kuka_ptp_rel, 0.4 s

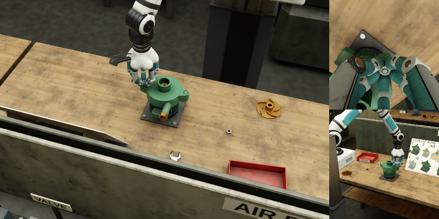R joints 30 45 101 1 35 165, 526 -269 136, 0 1 -100, -96 28 0, 16, tips 0 -16 147, 16 -5 148, 10 13 148, -10 12 148, -14 -5 148. Torso joints 830. Base. Camera 1416 52 1090, -62 -17 -76, -27 96 1

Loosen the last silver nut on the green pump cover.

PTP_REL {A1 -0.02, A2 -0.10, A3 0.02, A4 -0.26, A5 0.10, A6 -38.69}
GRIP(0.3)
SET_thumb({thumb_x 0.0, thumb_y 5.9, thumb_z -4.3})
SET_index({index_x -9.1, index_y 2.3, index_z -6.8})
SET_middle({middle_x -5.8, middle_y -7.7, middle_z -6.8})
SET_ring({ring_x 6.2, ring_y -7.6, ring_z -7.1})
SET_little({little_x 8.8, little_y 4.0, little_z -6.9})
